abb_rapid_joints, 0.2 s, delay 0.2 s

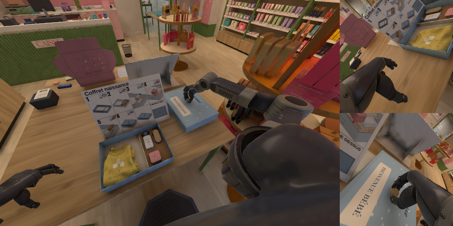R joints 70 81 -94 84 70 -50 20, 563 -393 104, 0 0 -100, 100 -2 0, 19, tips 15 28 124, 24 61 126, 6 61 125, -10 43 56, -22 42 51. L joints 78 26 -38 115 55 -109 -42, 366 345 115, 1 0 -100, -86 52 0, 91, tips 15 6 124, 24 -100 125, 6 -99 125, -10 -40 66, -22 -39 59. Torso joints 578. Base. Head -26 49. Camera 103 -35 617, 59 -29 -75, -44 -90 0
T_ROB_R: MoveAbsJ [70.5,81.2,-93.9,83.6,70.0,-49.6,19.7], vmax, fine, tool0;
T_ROB_R: g_MoveTo 18.5;
T_ROB_R: Set_thumb [15.0,27.5,124.2];
T_ROB_R: Set_index [24.3,60.7,125.8];
T_ROB_R: Set_middle [6.5,61.3,125.1];
T_ROB_R: Set_ring [-10.2,42.5,55.9];
T_ROB_R: Set_little [-21.9,41.8,51.0];
T_ROB_L: MoveAbsJ [78.5,25.6,-37.5,115.0,54.9,-109.1,-41.7], vmax, fine, tool0;
T_ROB_L: g_MoveTo 90.5;
T_ROB_L: Set_thumb [14.8,6.1,123.8];
T_ROB_L: Set_index [23.7,-99.7,125.2];
T_ROB_L: Set_middle [6.0,-99.2,125.4];
T_ROB_L: Set_ring [-10.0,-40.5,65.8];
T_ROB_L: Set_little [-21.6,-39.2,59.2];
Set_torso [578.0];
Set_base [0.0,0.0,0.0];
Set_head [-25.8,48.6];

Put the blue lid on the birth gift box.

T_ROB_R: MoveAbsJ [70.7,81.9,-93.2,84.3,70.5,-50.5,19.8], vmax, fine, tool0;
T_ROB_R: g_MoveTo 3.9;
T_ROB_R: Set_thumb [18.2,54.7,114.6];
T_ROB_R: Set_index [21.3,45.9,120.4];
T_ROB_R: Set_middle [5.6,48.7,119.4];
T_ROB_R: Set_ring [-10.4,42.7,55.7];
T_ROB_R: Set_little [-21.4,41.6,51.0];
T_ROB_L: g_MoveTo 90.9;
T_ROB_L: Set_thumb [14.9,6.2,123.8];
T_ROB_L: Set_middle [6.0,-99.4,125.4];
T_ROB_L: Set_ring [-10.0,-40.4,65.9];
T_ROB_L: Set_little [-21.0,-39.0,58.6];
Set_base [-0.1,0.1,0.0];
